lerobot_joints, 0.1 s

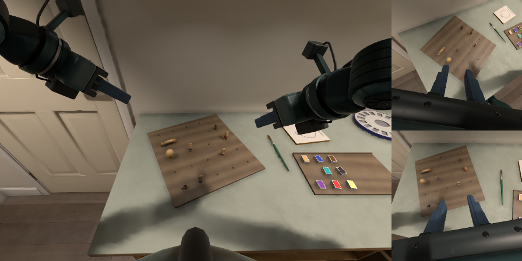R joints 90 62 -71 137 71 -80 55, 426 -168 303, 60 22 -77, 35 -94 1, 40. L joints 77 56 -46 124 85 -86 24, 446 165 356, 49 -41 -77, -64 -77 0, 30. Torso joints 408. Base. Head 0 41. Camera 114 0 544, 75 0 -66, 0 -100 0
{"right_j1.pos": 90.0, "right_j2.pos": 61.6, "right_j3.pos": -71.0, "right_j4.pos": 136.6, "right_j5.pos": 71.2, "right_j6.pos": -79.9, "right_j7.pos": 55.1, "right_grip.pos": 36, "left_j1.pos": 76.9, "left_j2.pos": 56.1, "left_j3.pos": -45.8, "left_j4.pos": 123.8, "left_j5.pos": 85.1, "left_j6.pos": -85.7, "left_j7.pos": 24.3, "left_grip.pos": 27, "t1.pos": 408.5, "forward.pos": 0.0, "left.pos": 0.0, "turn_left.pos": 0.0, "pan.pos": -0.1, "tilt.pos": 41.2}

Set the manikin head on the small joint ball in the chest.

{"right_j1.pos": 87.9, "right_j2.pos": 57.9, "right_j3.pos": -73.0, "right_j4.pos": 136.1, "right_j5.pos": 65.9, "right_j6.pos": -79.4, "right_j7.pos": 57.9, "right_grip.pos": 36, "left_j1.pos": 76.9, "left_j2.pos": 56.1, "left_j3.pos": -45.8, "left_j4.pos": 123.8, "left_j5.pos": 85.1, "left_j6.pos": -85.7, "left_j7.pos": 24.3, "left_grip.pos": 27, "t1.pos": 408.5, "forward.pos": 0.0, "left.pos": 0.1, "turn_left.pos": 0.0, "pan.pos": -0.1, "tilt.pos": 41.2}
